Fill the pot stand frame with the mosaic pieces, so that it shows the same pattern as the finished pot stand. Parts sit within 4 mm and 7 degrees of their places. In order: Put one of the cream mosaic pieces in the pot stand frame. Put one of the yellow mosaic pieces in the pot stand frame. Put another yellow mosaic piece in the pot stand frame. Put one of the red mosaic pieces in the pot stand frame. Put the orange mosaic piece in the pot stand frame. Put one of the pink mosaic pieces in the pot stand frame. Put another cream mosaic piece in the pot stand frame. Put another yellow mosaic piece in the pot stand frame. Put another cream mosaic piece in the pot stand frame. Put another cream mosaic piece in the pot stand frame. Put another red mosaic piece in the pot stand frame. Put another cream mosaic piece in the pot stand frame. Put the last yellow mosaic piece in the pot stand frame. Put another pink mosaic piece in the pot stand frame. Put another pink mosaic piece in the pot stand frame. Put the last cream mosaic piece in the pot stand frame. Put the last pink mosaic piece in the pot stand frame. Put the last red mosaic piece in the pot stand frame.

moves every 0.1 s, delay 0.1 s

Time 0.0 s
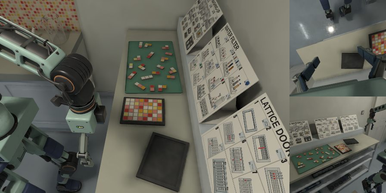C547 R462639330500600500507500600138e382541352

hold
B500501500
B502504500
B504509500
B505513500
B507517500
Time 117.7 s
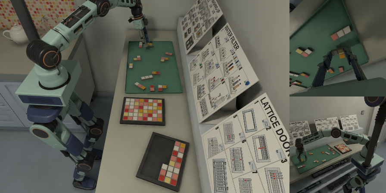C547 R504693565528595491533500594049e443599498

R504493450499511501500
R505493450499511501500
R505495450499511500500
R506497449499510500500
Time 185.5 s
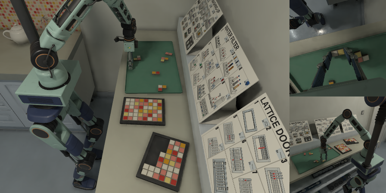C547 R478702513501600499499501600049e451567460

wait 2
R500499500500500500504
R500497500
R500495500
R500494500
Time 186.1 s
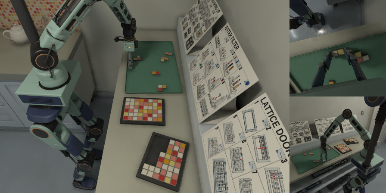C547 R478701513500600499499501600049e451567460

R500494500
R500493499
R502490492
R506487483500501500500
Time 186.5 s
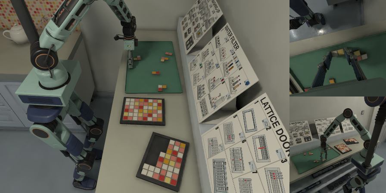C547 R478698513501600499499501600049e450565459

R510486473500502501500
R513486465500503501500
R514487459500503500500e496488470
R514489456500503500500
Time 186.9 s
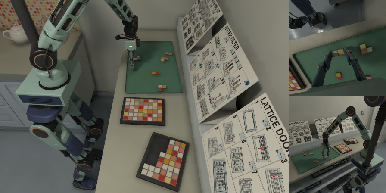C547 R482693502500600500502500600049e448560451

R514492453499503500500
R514495452499503501500
R513498453500503500500
R513499454500504500500
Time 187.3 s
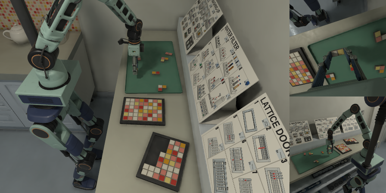C547 R489689479500600500507500600049e445555435

R514498454499504500500
R515498453499503500500
R515499453499503500500
R514500453499503500500e499501475
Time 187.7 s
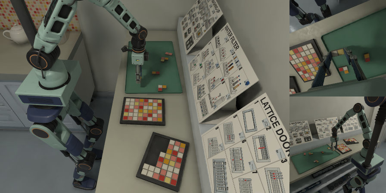C547 R495688459500600500512500599049e444554426

R513500453500503500500
R512500450500504500500
R512500452500504500500
R514501453499503500500
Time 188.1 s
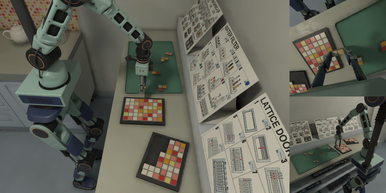C547 R500688441500600500516500599049e443555417

R515501453499503500500
R515502453499503499500
R516502452500503499500
R517503452500503500500
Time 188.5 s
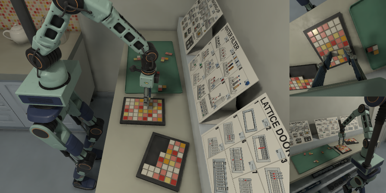C547 R506689420500600499521501598049e444557408

R516503452499503500500
R515502451499504500500
R515502452500504499500e503514476
R515504454500503499500
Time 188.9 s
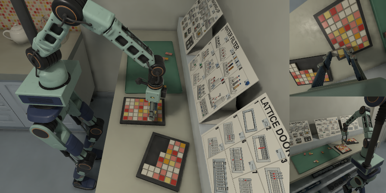C547 R513690396499600500527501596049e446565396

R515505455499503499500
R514506455499503500500
R513508457499503500500
R513509461499503499500
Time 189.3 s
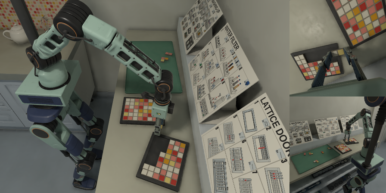C547 R520692376499600500531500595049e449573388

R512509469499502499500
R509508475
R505508485500501500500
R502506493
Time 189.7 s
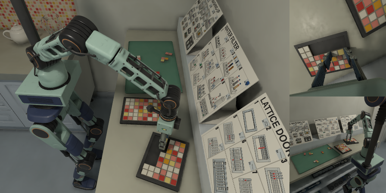C547 R524696364500600499533501594049e452579384

R501504498
hold
R500500500
hold
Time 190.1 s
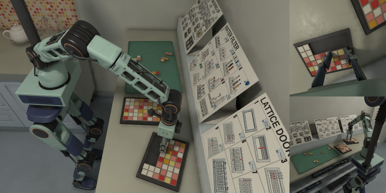C547 R524697362500600499534501594049e452581383

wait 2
R499500501
R499501501
R500502500
R500503500
R500503501
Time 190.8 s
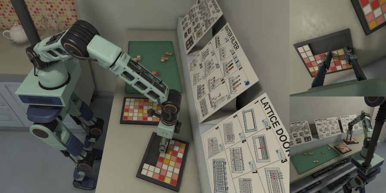C547 R524698362500600499534501594049e453582383

R499503501
R500502501
R500501500
R501500499
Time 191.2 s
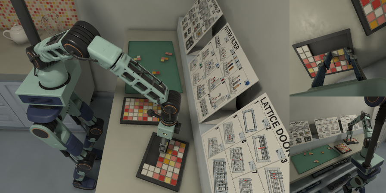C547 R524699362500600499534501594049e453582383

R501500498
R501500498
R501500498
hold
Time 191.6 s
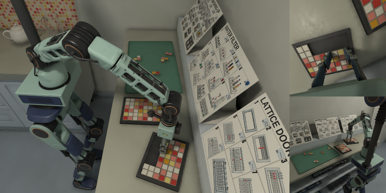C547 R524699362500600499534501594049e453582382

hold
hold
R500500500
R500501500
hold
R501501500
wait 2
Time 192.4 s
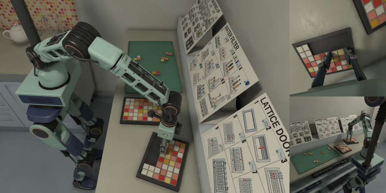C547 R525699362500600499534501594049e453583382

hold
R500501500500500499514
R500501500500500500506
hold
hold
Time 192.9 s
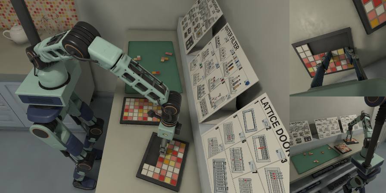C547 R525699361500600499534501594060e453583383

hold
R500501500
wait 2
R501500500
R501498500
R500496500
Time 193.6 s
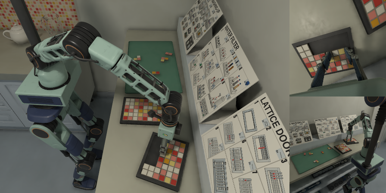C547 R525699361500600499534501594055e453583383

R500494500
R500493500
R500492501
R500490508500500499500e494492501
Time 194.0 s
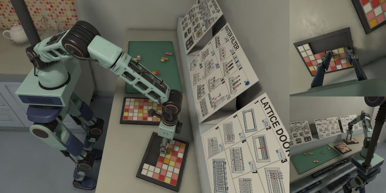C547 R525697362500600499534501594055e453582383

R501487516500500498503
R503486528499500498500
R504488538499500497496
R505491545499500497500
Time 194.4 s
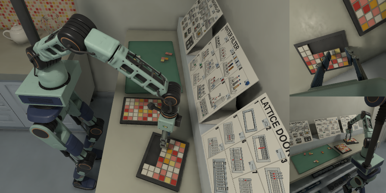C547 R526691371503600498534501594058e450574388

R505492546499500497494
R505495549499500497500
R504497549499500496500
R503497548499500496500
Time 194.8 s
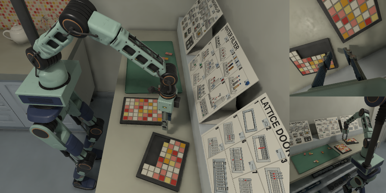C547 R528689388507600496534501594048e451569397

R503496549499500497496
R504496549499500497500e502492523
R506497550499500496500
R505499552499500496500
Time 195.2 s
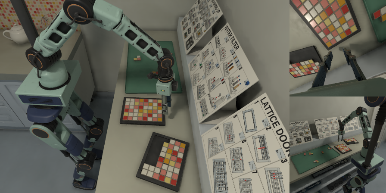C547 R530687413513599494535501594044e452563411

R503500551499500497495
R503499551499500496500
R504498548499500496500
R504498548499500496500
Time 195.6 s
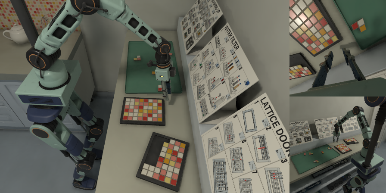C547 R531687435519598492535501594039e453562425

R504498548499500497497
R504499550499500497500
R505500549499500496500
R505500550499500496500e502506528
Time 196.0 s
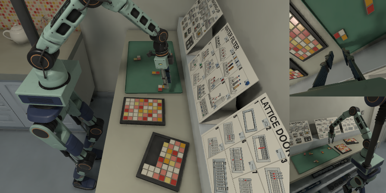C547 R533686453523597490535501594036e454562435

R504499549499500496500
R504501549499500496500
R504504549499500496503
R504504548499500496503
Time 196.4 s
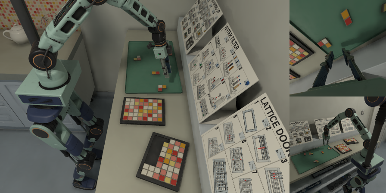C547 R535686475529595489535501594036e455566448

R503503549499499496503
R504503548499500496495
R505503549499500496500
R505503551499500496500
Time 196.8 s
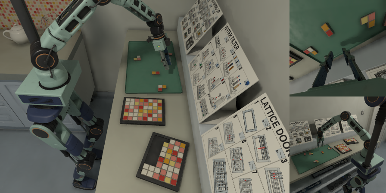C547 R537688499534593487535500593033e455575466

R504502550498500495500e500524530
R504502547498500495500
R504504546499500496500
R504505546499499496500
